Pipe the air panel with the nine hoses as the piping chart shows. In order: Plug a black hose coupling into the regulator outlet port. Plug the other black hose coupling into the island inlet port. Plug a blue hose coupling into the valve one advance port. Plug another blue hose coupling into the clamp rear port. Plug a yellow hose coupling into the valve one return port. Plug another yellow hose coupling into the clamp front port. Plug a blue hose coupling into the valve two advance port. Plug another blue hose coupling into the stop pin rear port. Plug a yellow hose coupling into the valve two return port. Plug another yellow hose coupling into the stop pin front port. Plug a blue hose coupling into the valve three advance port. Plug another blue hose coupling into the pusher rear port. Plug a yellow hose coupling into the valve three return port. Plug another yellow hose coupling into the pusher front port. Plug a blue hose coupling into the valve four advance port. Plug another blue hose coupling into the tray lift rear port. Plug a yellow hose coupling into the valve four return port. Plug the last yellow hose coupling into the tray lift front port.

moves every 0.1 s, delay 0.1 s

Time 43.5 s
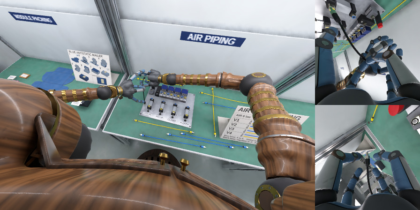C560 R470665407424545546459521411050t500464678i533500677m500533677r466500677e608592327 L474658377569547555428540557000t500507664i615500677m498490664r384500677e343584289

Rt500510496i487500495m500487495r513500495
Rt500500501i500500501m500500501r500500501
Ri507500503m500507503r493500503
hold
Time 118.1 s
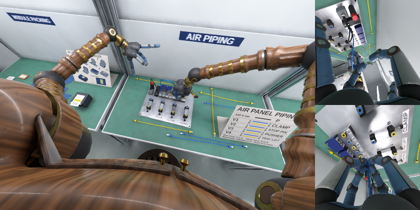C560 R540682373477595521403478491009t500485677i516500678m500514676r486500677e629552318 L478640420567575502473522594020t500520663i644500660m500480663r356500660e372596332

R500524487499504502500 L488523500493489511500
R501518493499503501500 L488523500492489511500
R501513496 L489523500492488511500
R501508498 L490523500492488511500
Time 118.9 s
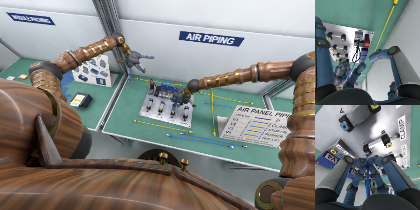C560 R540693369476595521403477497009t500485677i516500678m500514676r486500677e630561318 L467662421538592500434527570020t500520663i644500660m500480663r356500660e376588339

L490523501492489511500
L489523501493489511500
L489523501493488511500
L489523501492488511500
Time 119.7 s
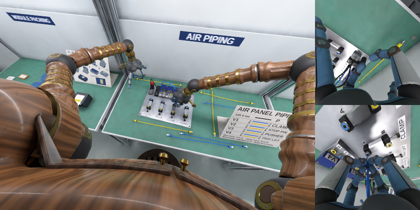C560 R540693369477595521403477497009t500485677i516500678m500514676r486500677e630561317 L455684422509598484407515535020t500520663i644500660m500480663r356500660e392588350

L490522501493489511500e533508515
L492519500494490509500
L493515500496493507500
L495511499497495506500
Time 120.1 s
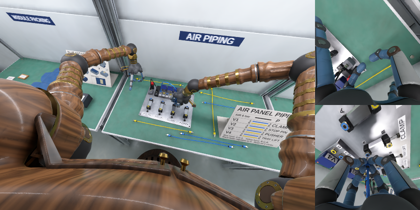C560 R540693369477595521403477497009t500485677i516500678m500514676r486500677e630561317 L450694422500596474402505518020t500520663i644500660m500480663r356500660e402592354

L497506499498496504500
L499502499
L500499499500500501500
hold
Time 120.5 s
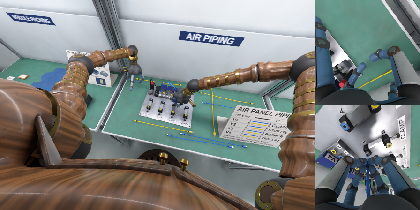C560 R540693369477595521403477497009t500485677i516500678m500514676r486500677e630561317 L449697422497596471401501514020t500520663i644500660m500480663r356500660e406593355

hold
R500503499t500518489i472500481m500474483r527500482
R499507499500500499500t500524484i464500474m500467476r535500474
R499508499t500525483i463500472m499466474r536500473
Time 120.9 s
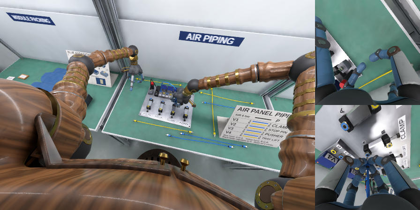C560 R540694369477595520403477497009t500485677i516499678m501514676r486500677e629563318 L449696422496595471401500514020t500520663i644500660m500480663r356500660e406593355

R500506499
R500505498i463501472
R500505498
hold
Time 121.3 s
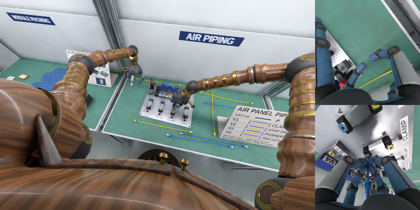C560 R540697369477595520403478497008t500486677i516499677m501513676r487500677e629564318 L449696422496596471401500514020t500520663i644500660m500480663r356500660e406593355

hold
hold
R499507499e496503503
R499512499
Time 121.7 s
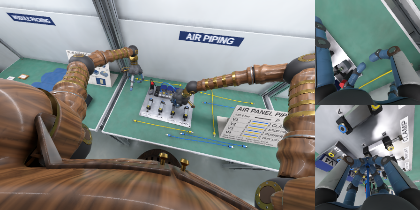C560 R540698369478595520403478497008t500486677i516500677m501513676r487500677e628565319 L449696423496596471401500514020t500520663i644500660m500480663r356500660e406593356

R499515499
R500518499
R500514499
hold
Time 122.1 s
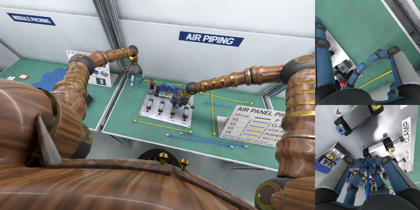C560 R540700370477595521403478497008t500487676i515501677m500514676r486501677e628567320 L449696423496596471401500514020t500520663i644500660m500480663r356500660e406593357

R499508499
R499504499
R499503499 L500499499
hold
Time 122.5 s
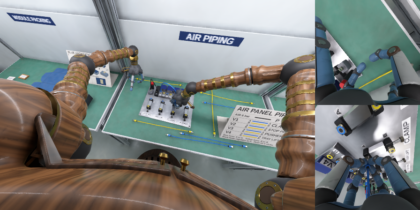C560 R540700369478595520403478497008t500487676i515501677m500514676r486501677e628566319 L449697423496595471401500514020t500520663i644500660m500480663r356500660e406593356

hold
Rt500512493i480500488m500481489r520500488
Rt500501500i499500500m500499500r501500500
Rt500499500i501500500m500501500r499500500
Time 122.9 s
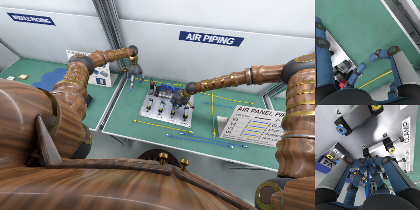C560 R540700369478595520403478497009t500486677i516500677m500514677r486501677e628566319 L449696423496596471401500514020t500520663i644500660m500480663r356500660e406593356

Rt500499499i501500499m500501499r499500499
Rt500498499i501500499m500501499r499500499
Rt500498499i502500499m500502499r498500499
Rt500498500i502500500m500503500r497500500
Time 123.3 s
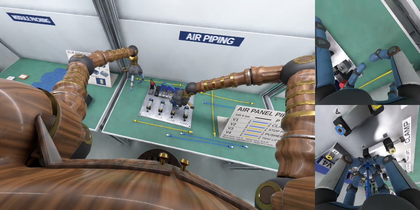C560 R539701369478595520403478497014t500483676i519501677m500516676r484501677e628567319 L449697422496595471401500514020t500520663i644500660m500480663r356500660e406593355

Rt500498500i502500500m500502500r498500500
hold
Ri499500500
R501497499i499500500r499500500
R501492499t500498501i501500501m500502501r497499501
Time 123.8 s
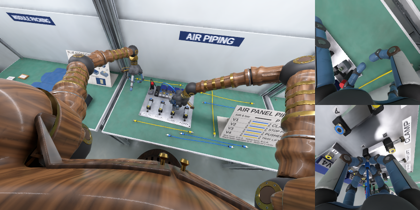C560 R539701369477595520403478497018t500481676i520501677m500518676r482501677e628567319 L449697422496596471401500514020t500520663i644500660m500480663r356500660e406593355

R501486498t500497502i503500502m500504502r496499502
R502482496
R506480493t500498501e504481497
R512481488m500502501r499500500
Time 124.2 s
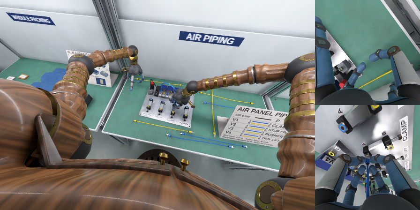C560 R540694368477595521403477497024t500478678i522501678m500521678r478500679e630561317 L449697422496595471401500514020t500520663i644500660m500480663r356500660e406593355

R515479484r499500500
R516474482i501499500
R514464486
R508455491t500499500e506459487
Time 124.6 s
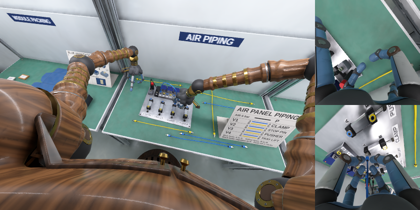C560 R546684362477595521403478497026t500477678i523500679m500523679r477500679e637551311 L449698422496595471401500514020t500520663i644500660m500480663r356500660e406593355

R503449495e501457488
R501446498e509471483
R500445499e511479482
R501447500e515490481
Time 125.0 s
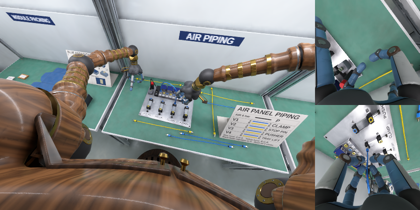C560 R548661361478595521403478497027t500477678i523500679m500523679r477500679e641535303 L449696422496595471401500514020t500520663i644500660m500480663r356500660e406593355

R502452505500497502500
R503462511501493504500
R504473520503490506500
R506484528504486508500
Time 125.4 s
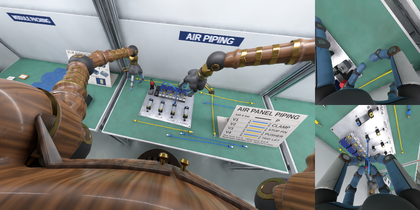C560 R549642364473594521404475490027t500477678i523500679m500523679r477500679e647533296 L449696422496596471401500514020t500520663i644500660m500480663r356500660e406593356

R508491532504484509500
R509492532504484510500e513545498
R508492531504484510500e508544501
R507491531505484510500e502546506
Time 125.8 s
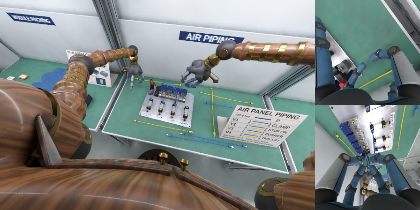C560 R551637378456588517413463466027t500477678i523500679m500523679r477500679e653550294 L449697422496596471401500514020t500520663i644500660m500480663r356500660e405593355

R506492528504486508500
R505494521503489506500
R503497512503493504500
R501499504
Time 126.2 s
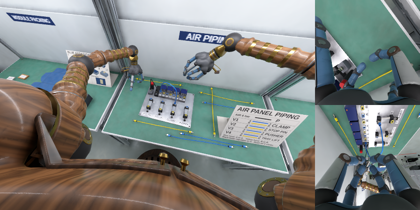C560 R553634389444582511426456448027t500477678i523500679m500523679r477500679e652564296 L449696422496596471401500514020t500520663i644500660m500480663r356500660e405593355

hold
hold
hold
hold
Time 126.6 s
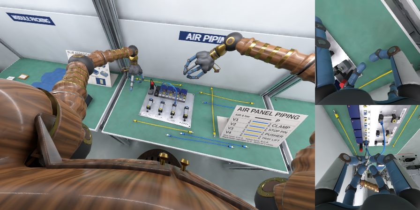C560 R553634390443581511427456447027t500477678i523500679m500523679r477500679e652564296 L449696422496596471401500514020t500520663i644500660m500480663r356500660e405593355

hold
L500500499
hold
L500499499
hold
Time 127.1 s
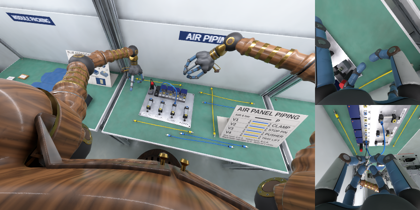C560 R553634390443581511427456447027t500477678i523500679m500523679r477500679e652564296 L449697422496595471401500514020t500520663i644500660m500480663r356500660e406593355

hold
R500499499 L500510498
L501522498
L501524498
L500518499
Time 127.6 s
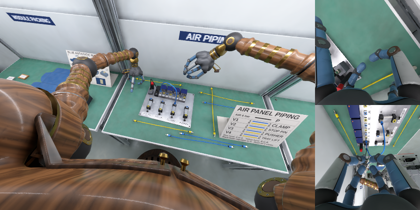C560 R553634390443581511427456447027t500477678i523500679m500523679r477500679e652564296 L449704422496595470401500514020t500520663i644500660m500480663r356500660e409598355

L500513498e513507502
L500510497
L496504496
L491501492
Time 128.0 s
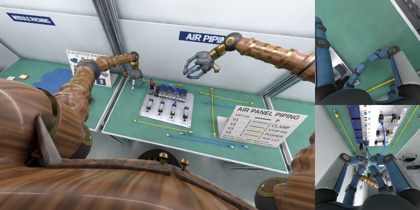C560 R553634390443581511427456447027t500477678i523500679m500523679r477500679e652564296 L448709422496595470401500514020t500520663i644500660m500480663r356500659e410600355

L484499488r498500498
L480499485r496500496
L479499485r496501496
L479499484r495501495e483498493
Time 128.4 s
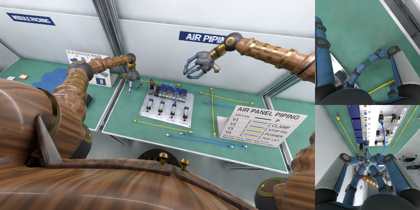C560 R553634390443581511427456447027t500477678i523500679m500523679r477500679e652564296 L440710416496596471401500514020t500520663i644500660m500480663r356500659e400600350

L479498484r494501494
L479498485
L479499484r496500496
L479499484r498500498
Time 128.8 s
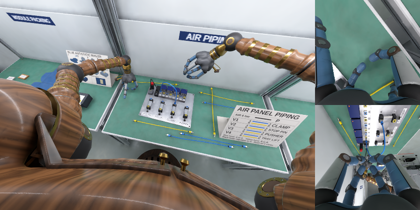C560 R553634390443581511427456447027t500477678i523500679m500523679r477500679e652564296 L432709410496596471401500514020t500520663i644500660m500480663r354500658e392598346

L480499484
L481499485
L484499487r499500499e490498494
L488498491
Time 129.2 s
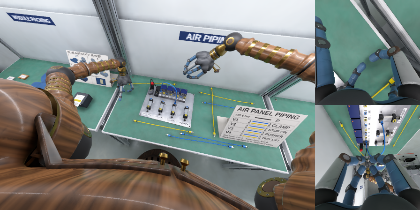C560 R553634390443581511427456447027t500477678i523500679m500523679r477500679e652564296 L423709403496596471401500514020t500520663i644500660m500480663r355500658e381597340

L496491496500499500500
L502483501500497501500
L509478504501493501500
L514478507502490501500
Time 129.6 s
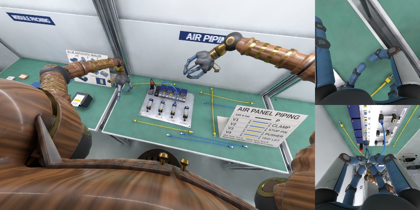C560 R553634390443581511427456447027t500477678i523500679m500523679r477500679e652564296 L423703404497596472400499509020t500520663i644500660m500480663r355500659e379594339

L517483510502486502500e511493511
L520488512502484502500
L521490513502483502500
L521491512503483502500
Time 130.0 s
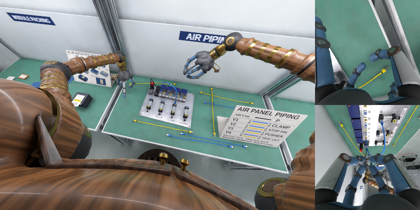C560 R553634390443581511427456447027t500477678i523500679m500523679r477500679e652564296 L430698409500597474401496488020t500520663i644500660m500480663r355500659e381592341

L522491512503483502500
L521491512503483502500
L521491513503483502500e515497510
L521490513503483502500
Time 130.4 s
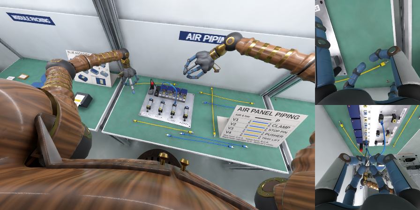C560 R553634390443581511427456447027t500477678i523500679m500523679r477500679e652564296 L440694416503598479409494459020t500520663i644500660m500480663r355500659e387591346

L521490513503483502500
L521491512503483502500
L521491512503483502500
L522491513504483502500e517497510
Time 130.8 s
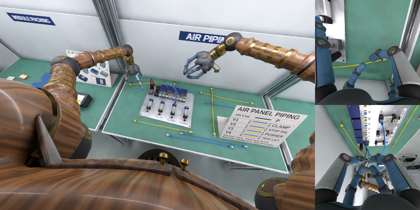C560 R553634390443581511427456447027t500477678i523500679m500523679r477500679e652564296 L450691422504599483424493436020t500520663i644500660m500480663r355500659e392590349

L521491513504483502500e517496510
L521492512503483502500e518498509
L519496511503483502500e519499510
L518503511503484502500
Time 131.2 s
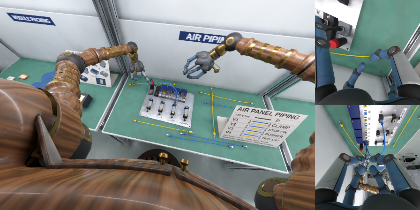C560 R553634390443581511427456447027t500477678i523500679m500523679r477500679e652564296 L458688429504599489444493418020t500520663i643500660m500480663r355500659e398588353

L516510510504483502500i504500496
L516516508504483502500i505499495
L515518508503483502500i506499494
L515519508503483502500
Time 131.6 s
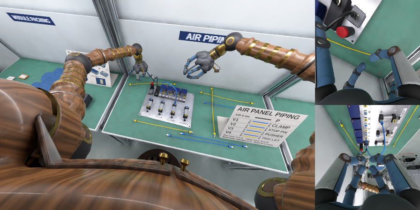C560 R553634390443581511427456447027t500477678i523500679m500523679r477500679e652564296 L465695434503600494467495406020t500520663i644501659m500480663r355500659e406592356

L515519509504482502500i506498493
L515518509504482502500e526510506
L513514508503485502500i508493492e525507506
L510509508502488501500i509488490e521506504
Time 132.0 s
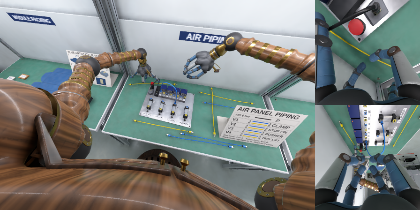C560 R553634390443581511427456447027t500477678i523500679m500523679r477500679e652564297 L471703437501600499487499401020t500520663i641512661m500480663r355500659e413596358

R501500500 L507505507502490501500i510485490
L505501506i509482490
Li512480487
Li514478484
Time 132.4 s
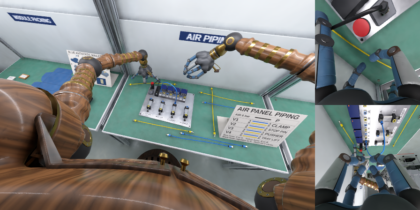C560 R553634391443581511427456447027t500477678i523500679m500523679r477500679e652564297 L472704438502600500489501401020t500520663i639514663m500480663r355500659e414597358

L504499505499491502500i516476482
L506499507499488503500i518476479
L508500510499485504500i516474481
L508500510500485504500i516473480
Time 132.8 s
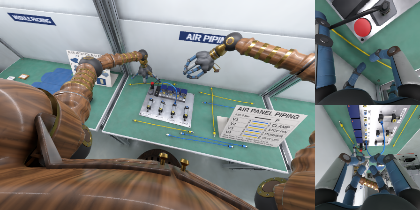C560 R553634391443581511427456447027t500477678i523500679m500523679r477500679e653564298 L472705439501600500490500400020t500520663i641513661m500480663r355500659e416598359

Li516471480
L507499509i518466478
Li518465477
Li518465477
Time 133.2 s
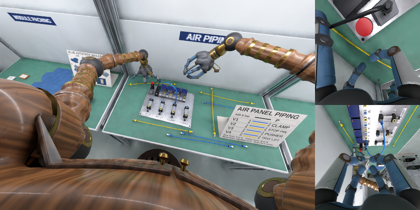C560 R553634391443581511427456447027t500477678i523500679m500523679r477500679e652564298 L472705439501600500490500400020t500520663i641514661m500480663r355500659e416598359

L506498507499490504500i518464477
L506497506499494504500i518464477
L505496505499498503500i517465477
L504496504500502503500i516469478
